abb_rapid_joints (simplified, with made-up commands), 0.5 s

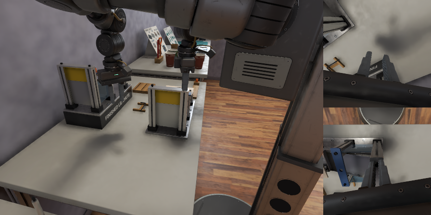R joints 117 -15 -109 125 -54 7 -163, 294 38 1028, 0 0 -100, -51 86 0, 9. L joints 101 25 -114 105 -69 5 141, 509 190 982, 0 0 -100, 46 89 0, 26. Torso joints 806. Base. Camera 14 666 1301, 46 -75 -47, -85 -53 1
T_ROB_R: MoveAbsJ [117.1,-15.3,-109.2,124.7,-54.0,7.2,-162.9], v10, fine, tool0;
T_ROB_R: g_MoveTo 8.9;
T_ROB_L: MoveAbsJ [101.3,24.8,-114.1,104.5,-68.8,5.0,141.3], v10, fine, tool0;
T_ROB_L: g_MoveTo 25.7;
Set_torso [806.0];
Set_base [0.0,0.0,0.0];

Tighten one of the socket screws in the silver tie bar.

T_ROB_R: MoveAbsJ [115.0,-14.8,-107.3,124.1,-57.3,7.5,-101.5], v20, fine, tool0;
T_ROB_R: g_MoveTo 0.0;
T_ROB_L: MoveAbsJ [101.4,24.8,-114.1,104.5,-68.8,5.1,141.3], v10, fine, tool0;
